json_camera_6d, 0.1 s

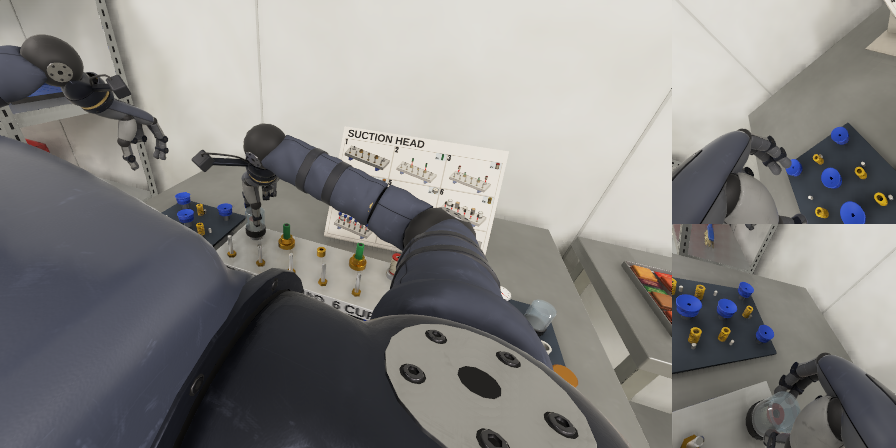R -182 -21 683, -8 83 55, -35 -54 76, 35, tips 15 22 124, 24 72 125, 6 73 125, -10 43 56, -22 42 51. L -417 -145 668, -8 83 55, -32 50 -80, 52, tips 15 -13 124, 24 -80 125, 6 -80 125, -10 -40 66, -21 -39 60. Base. Camera 489, 8 -83 -55
{"right": {"position": [-0.182, -0.021, 0.683], "rotation": [-0.932, 0.132, -0.338, -0.353, -0.543, 0.761], "gripper": 0.035, "thumb": [0.015, 0.022, 0.124], "index": [0.024, 0.072, 0.125], "middle": [0.006, 0.073, 0.125], "ring": [-0.010, 0.043, 0.056], "little": [-0.022, 0.042, 0.051]}, "left": {"position": [-0.417, -0.145, 0.668], "rotation": [0.944, 0.245, -0.223, -0.320, 0.504, -0.802], "gripper": 0.052, "thumb": [0.015, -0.013, 0.124], "index": [0.024, -0.080, 0.125], "middle": [0.006, -0.080, 0.125], "ring": [-0.010, -0.040, 0.066], "little": [-0.021, -0.039, 0.060]}, "base": [0.000, 0.000, 0.000]}

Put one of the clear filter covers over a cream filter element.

{"right": {"position": [-0.183, -0.019, 0.685], "rotation": [-0.932, 0.132, -0.339, -0.354, -0.543, 0.761], "gripper": 0.021, "thumb": [0.016, 0.042, 0.119], "index": [0.023, 0.061, 0.123], "middle": [0.006, 0.062, 0.122], "ring": [-0.011, 0.043, 0.056], "little": [-0.021, 0.041, 0.052]}, "left": {"position": [-0.417, -0.145, 0.668], "rotation": [0.944, 0.245, -0.223, -0.320, 0.503, -0.803], "gripper": 0.052, "thumb": [0.015, -0.013, 0.124], "index": [0.024, -0.080, 0.126], "middle": [0.006, -0.080, 0.125], "ring": [-0.010, -0.040, 0.067], "little": [-0.022, -0.039, 0.060]}, "base": [0.000, 0.000, 0.000]}
